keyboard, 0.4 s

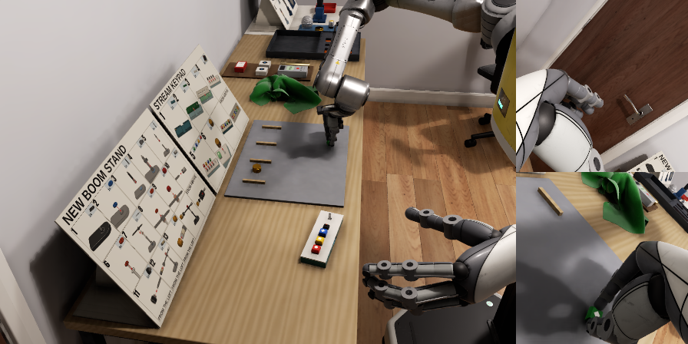R 196 762 1239, 0 100 0, -17 0 99, 3, tips 16 36 134, 17 64 136, 7 48 74, -11 44 66. L 154 406 421, -79 20 58, 57 -10 82, 104, tips 9 10 133, 25 -112 135, 6 -113 135, -11 -113 131. Base. Camera 794, -2 58 82, 100 3 0

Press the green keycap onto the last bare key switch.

R> r15 x3
